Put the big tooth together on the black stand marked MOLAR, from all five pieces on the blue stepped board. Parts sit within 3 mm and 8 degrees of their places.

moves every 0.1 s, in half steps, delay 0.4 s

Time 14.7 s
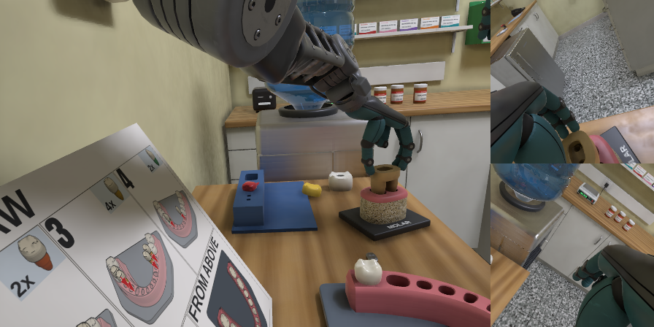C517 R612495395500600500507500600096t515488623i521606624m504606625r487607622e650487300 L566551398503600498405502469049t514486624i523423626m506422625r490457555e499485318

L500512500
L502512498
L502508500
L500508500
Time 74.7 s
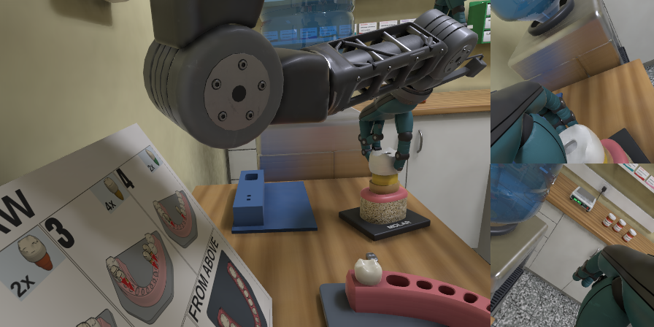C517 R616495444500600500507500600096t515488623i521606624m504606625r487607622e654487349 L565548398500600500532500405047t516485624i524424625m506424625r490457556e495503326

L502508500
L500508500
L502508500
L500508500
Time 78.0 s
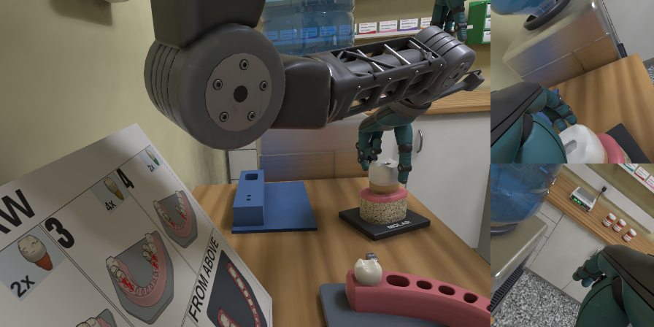C517 R616495444500600500507500600096t515488623i521606624m504606625r487607622e654487349 L565553398500600500532500405072t515497625i524410626m506410625r490459562e495503326

L500494502
L500488502
L498480500
L498472500
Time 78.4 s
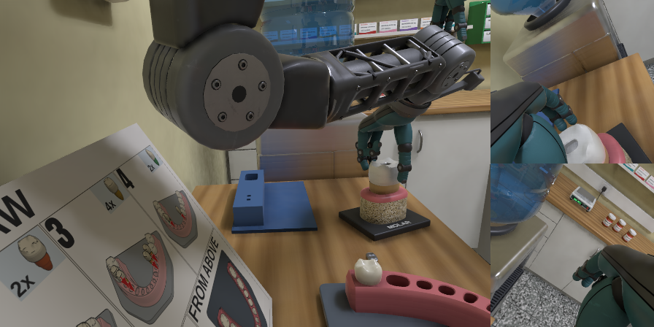C517 R616495444500600500507500600096t515488623i521606624m504606625r487607622e654487349 L565552398500600500532500405072t515497625i524410626m506410625r490460566e495503326

L498468500
L500464502
L500466502
L500478500
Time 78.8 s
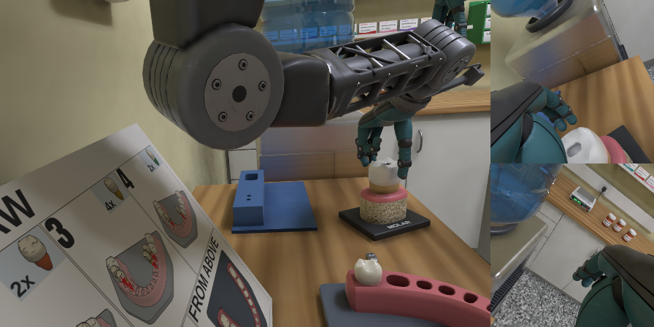C517 R616495444500600500507500600096t515488623i521606624m504606625r487607622e654487349 L565549398500600500532500405072t515497625i524410626m506410625r490460566e495503326

hold
hold
hold
Li499499500m500501500
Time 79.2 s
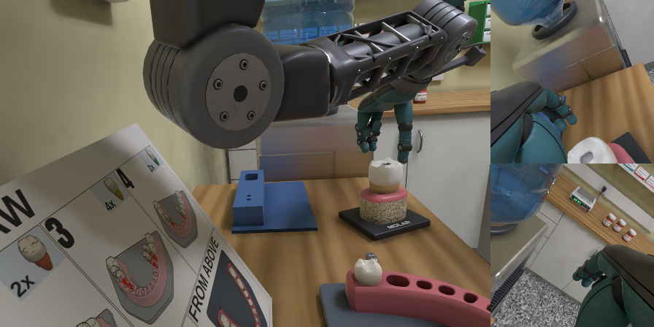C517 R616495444500600500507500600096t515488623i521606624m504606625r487607622e654487349 L565542399500600500532500405072t515497625i524410626m506410625r490460566e495503326

Lt500503500i498495500m499513497
Lt500509500i495490500m498535482
Lt500513499i494490499m499541463
Lt500512498i494490498m501531455
Li496494498
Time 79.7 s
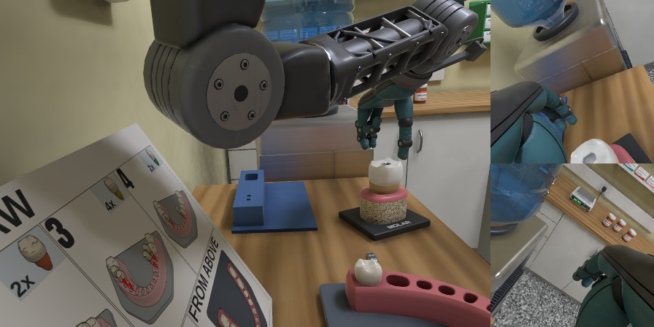C517 R616495444500600500507500600096t515488623i521606624m504606625r487607622e654487349 L565542399500600500532500405072t515498625i523408626m506413625r490460566e495503326

hold
Lt500501500m500501496
Lm500500498
Lt500491502i500508502
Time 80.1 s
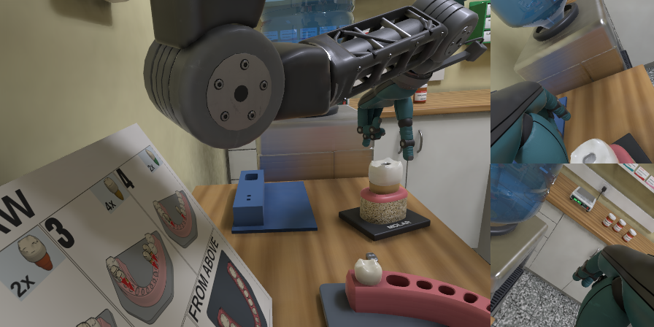C517 R616495444500600500507500600096t515488623i521606624m504606625r487607622e654487349 L565542399500600500532500405070t515511623i517396624m506455583r490460566e495503326

L497498490500498500500t500483502i500518502
L492496479500496500500t500486501
L484494466500488500500t500490500i500512500
L477494458500480500500t500491500i500511500
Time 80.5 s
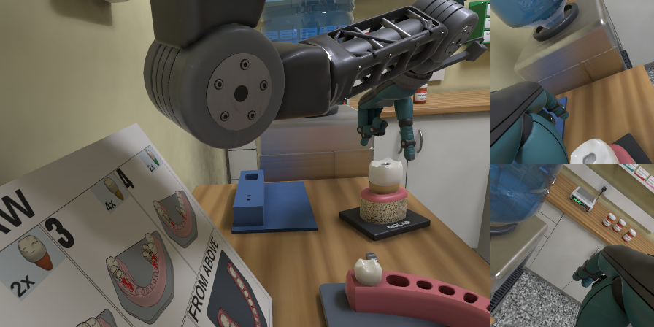C517 R616495444500600500507500600096t515488623i521606624m504606625r487607622e654487349 L565542399500600500532500405070t515511623i515396624m506457574r490460566e495503326

L477498456500474500500t500489500i500512500e499502470
L479502458500468500500t500489500i500512500
L482502462500464500500t500491500i500505500
L484504466498464502500t500491500i500505500
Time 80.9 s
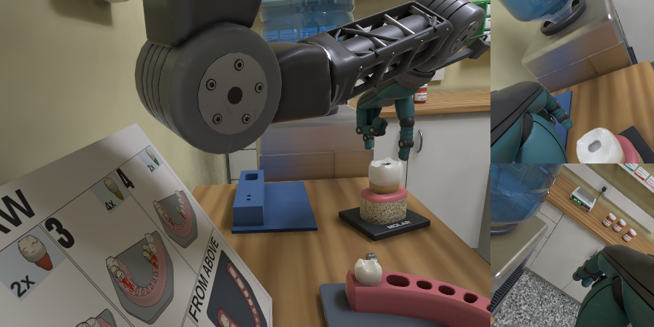C517 R616495444500600500507500600096t515488623i521606624m504606625r487607622e654487349 L562540393500600500538500407045t515496625i516414626m506456574r490460566e494504323

L484506468498464502500t500500499i500504499
L484508470500466500500t500499500i500503500
L487510471500466500500t500498500i500502500
L485512474500464500500t500492499i500506499m500500498r500500498
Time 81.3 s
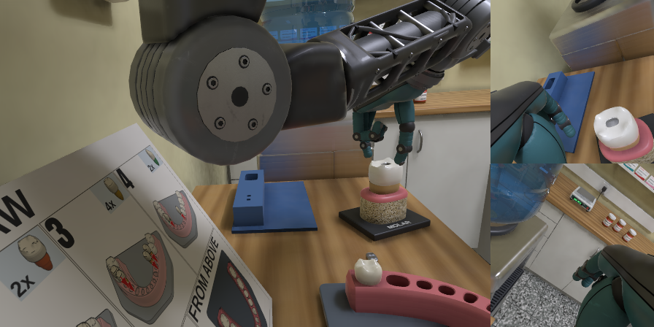C517 R616495444500600500507500600096t515488623i521606624m504606625r487607622e654487349 L557541384500600500561500421026t515482625i516426626m506457574r490460566e497504314

L487512475500464500500t500498500i500501500m500500501r500501500e520498482
L487514475500466502500t500499500i499499500m500500501r500500501
L487518477500466502500r500500501
L489520477500464500500
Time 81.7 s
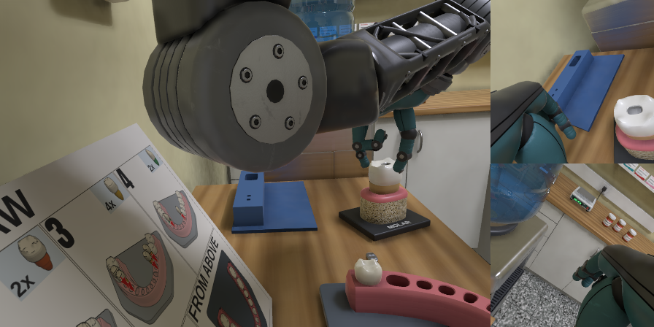C517 R616495444500600500507500600096t515488623i521606624m504606625r487607622e654487349 L554543377501600500580499440020t515479624i516430625m506457574r490460566e501504307

L489522477500464500500
L490526479500466500500
L488532479500466500500e520498486
L490538479500466500500e517498490
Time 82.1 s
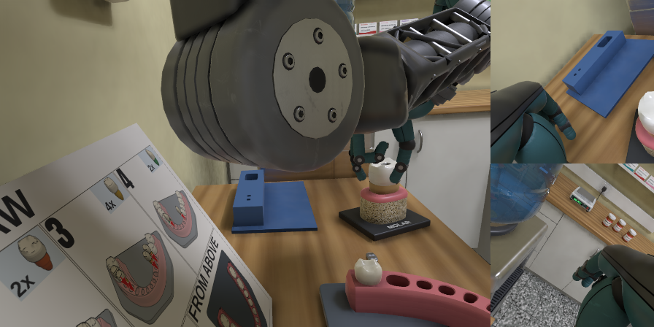C517 R616495444500600500507500600096t515488623i521606624m504606625r487607622e654487349 L551547372500600500593500463020t515478624i515429625m506457574r490460566e506504303

L490548479500468500500e508500501
L492558479500472500500e497502512
L492556487500480500500e488504519
L495548493500490500500e494502515
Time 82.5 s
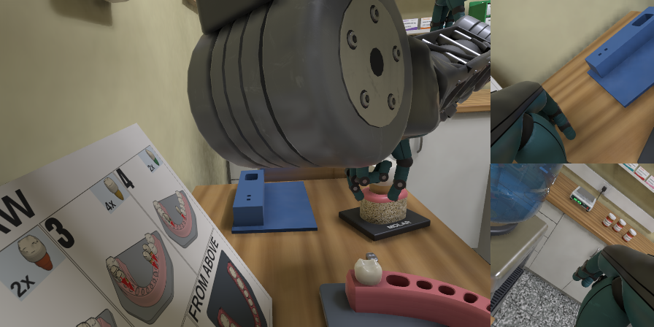C517 R616495444500600500507500600096t515488623i521606624m504606625r487607622e654487349 L549553368500600501599500488020t515478624i515429625m506457574r490460566e511503299

L498536496500496500500e501500508
L500528498
L500514500
L500504500
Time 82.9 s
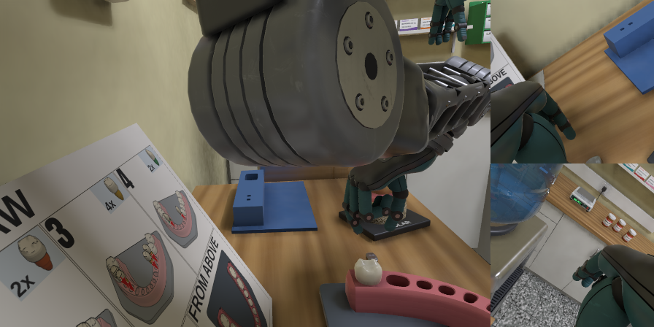C517 R616495444500600500507500600096t515488623i521606624m504606625r487607622e654487349 L548564365500600501600500503020t515478624i515429625m506457574r490460566e510503301

hold
hold
L500504500
L500508500
